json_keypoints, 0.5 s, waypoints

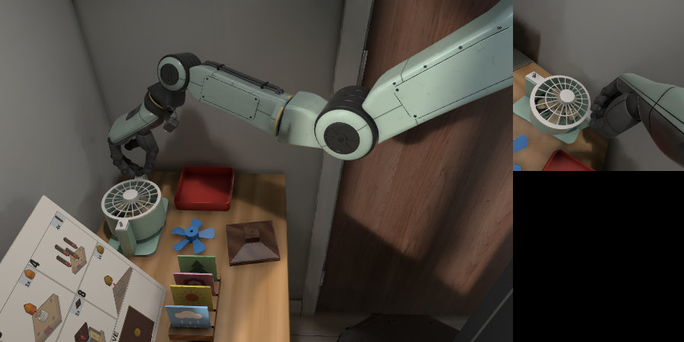R 764 -245 863, 0 -1 -100, 100 4 0, 14, tips 20 39 148, 31 74 150, 8 71 150, -14 51 69. Base. Camera 468 411 1426, 3 -76 -65, -100 -4 0
{"arm": {"points": [763.8, -244.0, 983.1, 747.3, -245.9, 863.0, 781.0, -244.5, 863.1], "thumb": [19.9, 39.4, 148.3], "index": [31.2, 73.5, 150.3], "middle": [7.5, 71.0, 150.0], "ring": [-13.9, 50.5, 69.5]}, "base": [0.0, 0.0, 0.000]}

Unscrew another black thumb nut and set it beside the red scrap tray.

{"arm": {"points": [762.4, -244.1, 982.9, 753.7, -247.8, 862.8, 773.2, -243.1, 863.0], "thumb": [19.5, 45.2, 147.0], "index": [30.3, 68.4, 149.3], "middle": [8.0, 69.3, 149.2], "ring": [-13.9, 50.8, 70.1]}}
